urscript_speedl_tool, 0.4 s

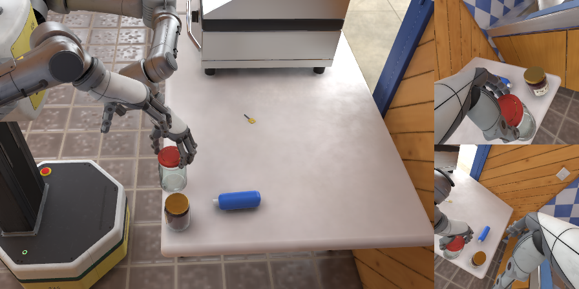R -150 633 616, 0 100 0, 100 0 6, 104, tips 9 -10 133, 25 112 135, 7 113 135, -11 113 131. L -98 883 740, -6 99 -12, -90 0 44, 68, tips 12 -8 134, 25 -90 136, 7 -94 135, -11 -89 131. Camera 1752, 3 75 67, 100 -3 0

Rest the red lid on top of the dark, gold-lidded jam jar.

speedl(in_tool([0.000, 0.000, 0.000, 0.00, 0.00, 0.00]), a=5) # right
rq_move(0) # right
set_thumb([0.000, 0.000, 0.000]) # right
set_index([0.000, 0.000, 0.000]) # right
set_middle([0.000, 0.000, 0.000]) # right
set_ring([0.000, 0.000, 0.000]) # right
speedl(in_tool([0.010, 0.000, -0.062, 0.00, 0.00, 0.00]), a=5) # left
rq_move(124) # left
set_thumb([0.000, 0.000, 0.000]) # left
set_index([0.000, 0.000, 0.000]) # left
set_middle([0.000, 0.000, 0.000]) # left
set_ring([0.000, 0.000, 0.000]) # left
